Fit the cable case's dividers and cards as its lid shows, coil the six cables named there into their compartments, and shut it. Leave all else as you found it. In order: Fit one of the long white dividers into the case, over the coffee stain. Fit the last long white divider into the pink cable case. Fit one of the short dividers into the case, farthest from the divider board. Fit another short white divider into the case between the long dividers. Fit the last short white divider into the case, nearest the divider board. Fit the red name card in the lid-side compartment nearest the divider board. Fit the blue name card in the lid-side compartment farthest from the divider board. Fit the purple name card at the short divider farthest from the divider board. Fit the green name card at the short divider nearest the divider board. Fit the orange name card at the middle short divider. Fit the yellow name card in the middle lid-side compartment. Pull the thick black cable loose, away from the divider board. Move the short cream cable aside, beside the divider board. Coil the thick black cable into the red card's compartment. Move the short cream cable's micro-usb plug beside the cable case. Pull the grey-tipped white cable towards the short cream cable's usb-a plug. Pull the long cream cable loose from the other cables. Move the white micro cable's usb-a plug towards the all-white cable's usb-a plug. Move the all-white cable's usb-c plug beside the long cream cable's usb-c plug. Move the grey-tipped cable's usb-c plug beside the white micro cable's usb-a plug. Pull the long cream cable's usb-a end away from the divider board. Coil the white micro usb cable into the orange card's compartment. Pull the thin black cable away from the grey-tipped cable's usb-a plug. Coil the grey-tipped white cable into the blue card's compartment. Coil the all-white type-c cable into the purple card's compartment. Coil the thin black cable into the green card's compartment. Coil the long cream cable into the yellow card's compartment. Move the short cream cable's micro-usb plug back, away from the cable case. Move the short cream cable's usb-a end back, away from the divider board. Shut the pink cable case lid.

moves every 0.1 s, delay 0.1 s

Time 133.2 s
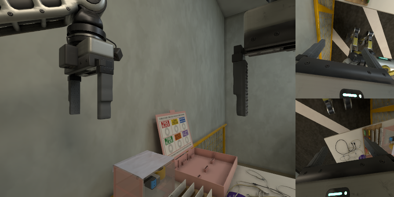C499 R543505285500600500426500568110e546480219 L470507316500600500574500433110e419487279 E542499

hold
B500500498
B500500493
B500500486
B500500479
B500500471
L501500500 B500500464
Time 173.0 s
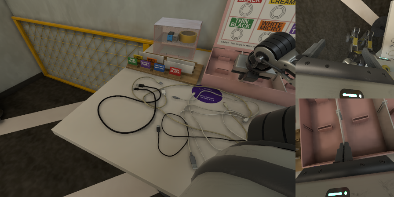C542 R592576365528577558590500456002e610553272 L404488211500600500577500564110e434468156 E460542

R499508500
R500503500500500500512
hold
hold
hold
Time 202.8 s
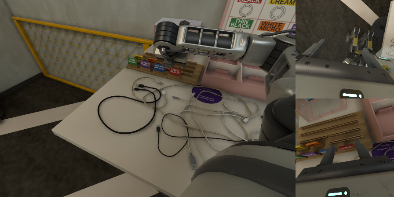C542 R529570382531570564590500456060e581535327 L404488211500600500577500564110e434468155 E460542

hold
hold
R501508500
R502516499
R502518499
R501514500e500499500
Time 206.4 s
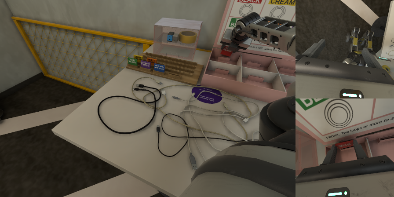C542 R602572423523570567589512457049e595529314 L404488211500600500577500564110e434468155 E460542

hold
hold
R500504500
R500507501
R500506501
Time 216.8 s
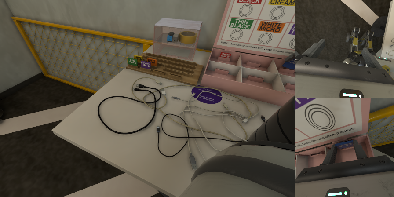C542 R664574393523570567589512456049e605531301 L404489211500600500577500564110e434468155 E460542

R500505501
R500504501
R500502501
R501501501
R502500502
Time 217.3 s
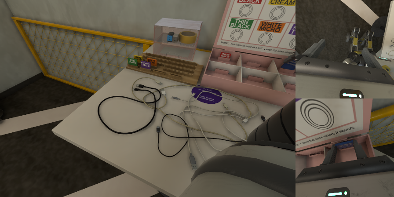C542 R664575394523570568590512457049e604532302 L404489211500600500577500564110e434468155 E460542

R502500501
R503500501
R503501500499500497500
R500502500498500494500
R499503500497500492500
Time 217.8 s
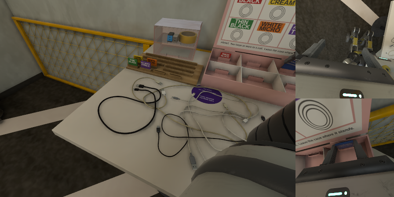C542 R665576394524571566590510457049e603532305 L404489211500600500577500564110e434468155 E460542

R499503500497500492500
R499503500498500495500
R499503500
hold
hold
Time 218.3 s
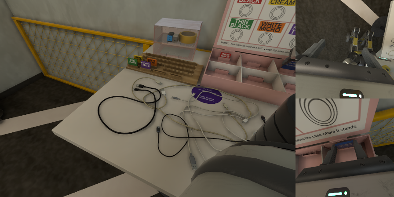C542 R664577394530571564590500457049e605530300 L404488211500600500577500564110e434468155 E460542

hold
R499504500
R499507500
R500508500
R500507500
hold
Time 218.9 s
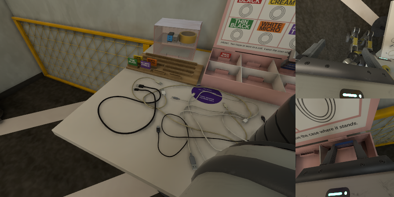C542 R664580394530571564590500457049e605531301 L404488211500600500577500564110e434468155 E460542

R499503500499500500510
R499503500499500500509
hold
R500500500
R500497500
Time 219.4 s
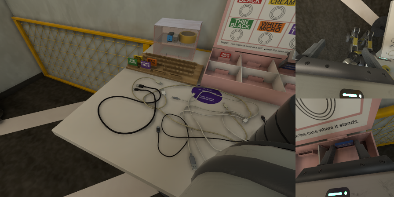C542 R664581394531571564590500457058e605531301 L404488211500600500577500564110e434468155 E460542

R500486501
R498474500e504496495
R489467499500500501503e507490486 Le500501500
R477467500e510485481
R461477501e510481476
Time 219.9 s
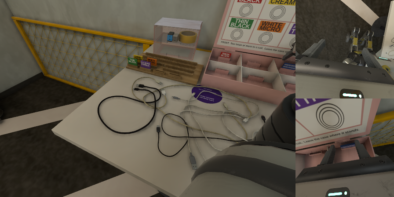C542 R660569394530571563590501457061e606529298 L404488211500600500577500564110e434468155 E460542

R447489502499500500500e508484479
R439497502
R435498501
R434499500499500501500
R433498502
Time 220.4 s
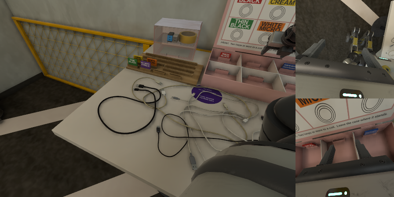C542 R631564394531572563590500457061e610520288 L404489211500600500577500564110e434468155 E460542

R434498502499500501500e497501508
R434498501499500501500
R434498501
R434498502499500501500
R434498502
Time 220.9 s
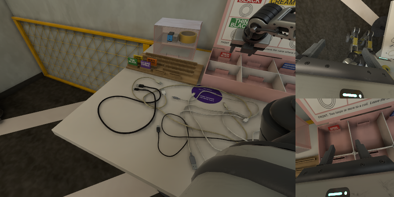C542 R596563395530573562590500456061e608519293 L404488211500600500577500564110e434468155 E460542

R435498501498499501500
R435498501
R435498501499500501500
R435498501
R435497501499500501500
